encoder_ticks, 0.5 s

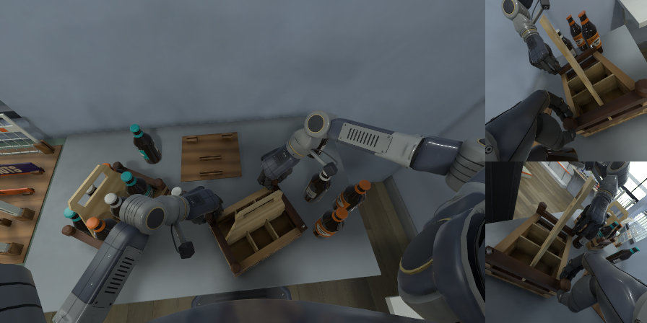R joints 50 64 -111 81 106 -58 -86, 395 -134 109, 0 0 -100, -29 96 0, 19, tips 15 28 124, 24 61 125, 6 63 125, -10 41 57, -21 40 52. L joints -58 -23 32 114 32 -61 -34, 307 67 111, 0 0 -100, -53 85 0, 20, tips 15 -27 125, 25 -62 126, 6 -62 125, -10 -43 56, -22 -42 51. Torso joints 750. Base. Head -6 60. Camera 99 -7 774, 49 -5 -87, -10 -99 0
2622,2776,787,2969,3253,1385,1072,19,15,28,124,24,61,125,6,63,125,-10,41,57,-21,40,52,1394,1781,2410,3341,2413,1349,1660,20,15,-27,125,25,-62,126,6,-62,125,-10,-43,56,-22,-42,51,750,0,0,2048,1983,2732

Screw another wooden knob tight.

2692,2780,741,3049,3185,1518,1276,4,16,43,120,23,55,123,6,54,121,-11,43,56,-21,41,51,1393,1781,2410,3345,2412,1346,1661,5,16,-39,122,23,-53,122,6,-59,123,-11,-42,56,-21,-41,52,749,0,0,2048,1982,2732
